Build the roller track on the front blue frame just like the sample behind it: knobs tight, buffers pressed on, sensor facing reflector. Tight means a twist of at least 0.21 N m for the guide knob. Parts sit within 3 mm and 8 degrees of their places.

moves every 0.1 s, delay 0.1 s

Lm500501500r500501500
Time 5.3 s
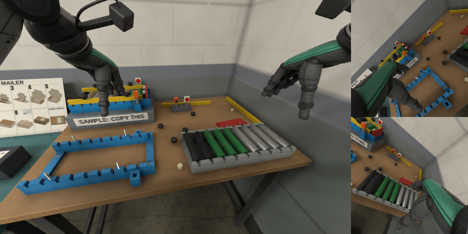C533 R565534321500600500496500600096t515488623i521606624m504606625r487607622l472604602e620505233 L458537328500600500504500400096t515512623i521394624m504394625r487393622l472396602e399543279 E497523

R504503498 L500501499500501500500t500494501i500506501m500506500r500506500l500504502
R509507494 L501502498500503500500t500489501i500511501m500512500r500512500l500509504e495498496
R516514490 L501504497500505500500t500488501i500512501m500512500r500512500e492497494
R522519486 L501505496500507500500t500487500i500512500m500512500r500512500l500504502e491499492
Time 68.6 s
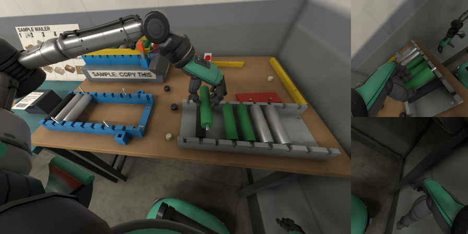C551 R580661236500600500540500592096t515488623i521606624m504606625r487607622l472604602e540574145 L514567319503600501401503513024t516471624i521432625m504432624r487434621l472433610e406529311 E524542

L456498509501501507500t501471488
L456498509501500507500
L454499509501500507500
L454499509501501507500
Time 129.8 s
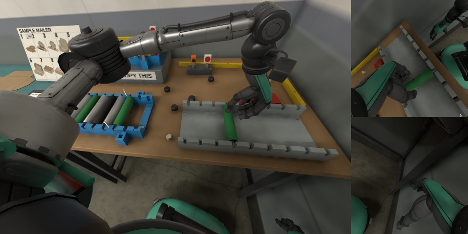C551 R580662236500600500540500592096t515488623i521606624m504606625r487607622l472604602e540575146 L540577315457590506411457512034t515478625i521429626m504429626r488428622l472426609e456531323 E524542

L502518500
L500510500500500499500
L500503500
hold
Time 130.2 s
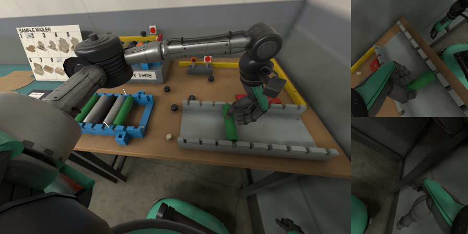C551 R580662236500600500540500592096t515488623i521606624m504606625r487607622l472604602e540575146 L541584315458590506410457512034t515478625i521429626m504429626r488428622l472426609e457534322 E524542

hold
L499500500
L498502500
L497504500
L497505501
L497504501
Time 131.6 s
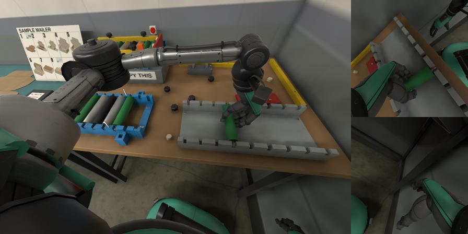C551 R580662236500600500540500592096t515488623i521606624m504606625r487607622l472604602e540575146 L539588315458591506410458512034t515478625i521429626m504428626r488428622l472426609e454537323 E524542

Li500500499
Lm499500499
Lt500495500i500501500m500501500r500505500l500506500
Li500499500
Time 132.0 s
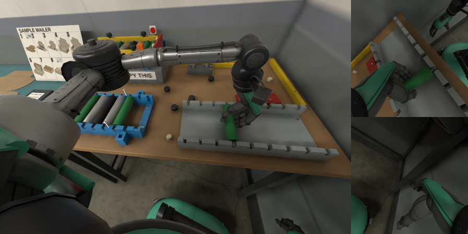C551 R580662236500600500540500592096t515488623i521606624m504606625r487607622l472604602e540575146 L539588315458591506410457512034t515478625i521428625m504428625r488428622l472426609e454537323 E524542

Lt500495500m501500500r499500500l500505500
Lt500499500i501500500m500501500r500501500
Lt501488497i500507499m500504499r500503499
Lt502476492i500513497m500507498
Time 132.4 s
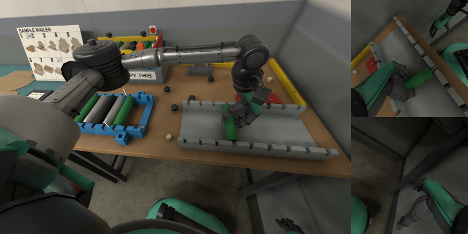C551 R580662236500600500540500592096t515488623i521606624m504606625r487607622l472604602e540575146 L539588315458590506410457512030t515474625i521428625m504429626r487429622l472432609e454537323 E524542

Lt503468487i499517496m500510497r500505498
Li499515496
Li499516496m500510497l500501500
Lt503470488
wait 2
L500492500
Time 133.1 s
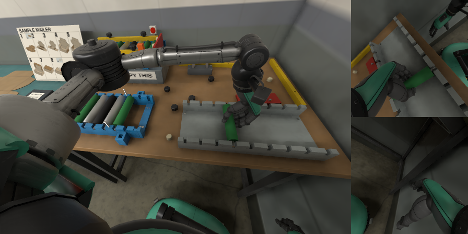C551 R580662236500600500540500592096t515488623i521606624m504606625r487607622l472604602e540575146 L539588315458590506410457512026t515471624i521430625m504430625r487430621l472433609e454537323 E524542

L500482500
L501471500
L500465500e502482500
L496466500e498482500
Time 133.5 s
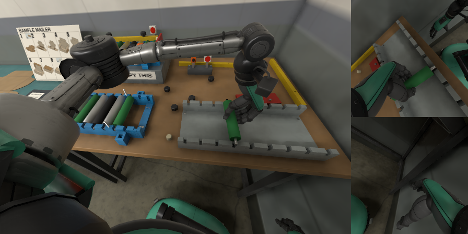C551 R580662236500600500540500592096t515488623i521606624m504606625r487607622l472604602e540575146 L539582315458591506410458512026t516471624i521430625m504430625r487430621l472433609e454534323 E524542

L490471501
L477480504500501501500t501471488i500518495r501503500
L465487507501501502500
L458493509501501503500
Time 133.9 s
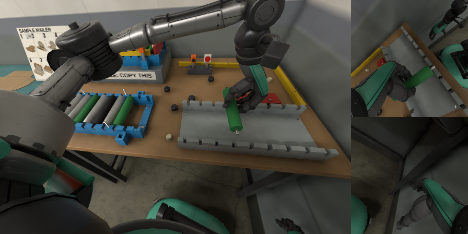C551 R580662236500600500540500592096t515488623i521606624m504606625r487607622l472604602e540575146 L534570316458590506410457512026t516471624i521430625m504430625r487430621l472433609e450528323 E524542

L456496509r500505499
L456499509500500502500e460499495
L457500508500501503500
L457499509500501503500
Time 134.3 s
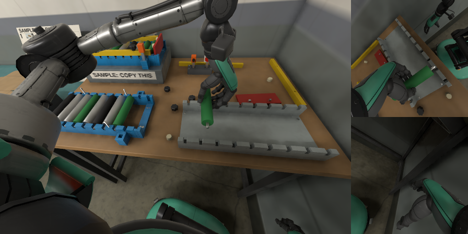C551 R580661236500600500540500592096t515488623i521606624m504606625r487607622l472604602e540574146 L515568320455589508412455512026t516471624i521430625m504430625r487431622l472433609e433528322 E524542

L456499509
L456500509500500502500
L457501509501501503500
L458501509501501503500e467499482
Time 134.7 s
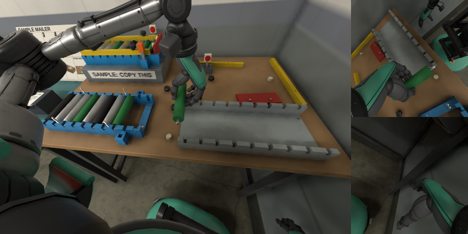C551 R580661236500600500540500592096t515488623i521606624m504606625r487607622l472604602e540574146 L496567324453588508413452513026t516471624i521430625m504430625r487431622l472433609e417529316 E524542

L458500509500501503500e468498480
L458498508
L457498508501500502500
L457498508501500503500t500471489
